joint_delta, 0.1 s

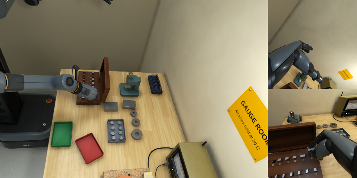R joints 1 62 -46 101 4 -20 111, 507 -270 848, 16 57 -81, 90 -43 -12, 0, tips 16 35 123, 24 54 125, 6 45 65, -13 42 58. L joints 3 22 -5 134 -157 52 -79, 538 58 1237, 53 -84 -10, -82 -54 18, 96, tips 17 13 122, 29 -106 124, 6 -107 125, -18 -107 121. Torso joints 782. Camera 482 -957 1674, 23 64 -73, 97 -13 19

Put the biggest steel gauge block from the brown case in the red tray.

R500502500501501501500500t502510497i499490496m500500499r500501499
